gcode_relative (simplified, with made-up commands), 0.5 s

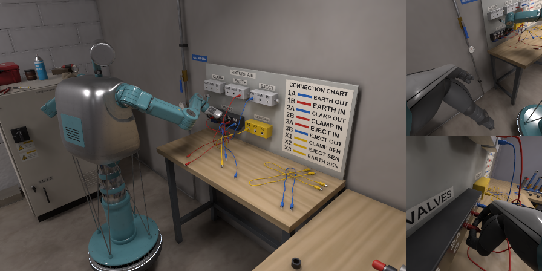R 602 -412 123, 52 -16 -84, -26 -97 2, 1, tips 17 35 106, 18 56 109, 7 45 63. L 306 350 230, -17 -38 -91, -91 42 0, 96, tips 15 12 123, 21 -106 124, 4 -106 125. Base. Camera -813 -1308 790, 73 55 -41, 58 -82 -6

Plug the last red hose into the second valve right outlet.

T1 G91 G1 X-0.2 Y-0.8 Z-0.3 A0.0 B0.0 C0.0 S10.6
T1 M100 (thumb) 0.9 -8.2 1.0
T1 M100 (index) -1.2 10.5 -0.9
T1 M100 (middle) 0.0 -1.0 4.1
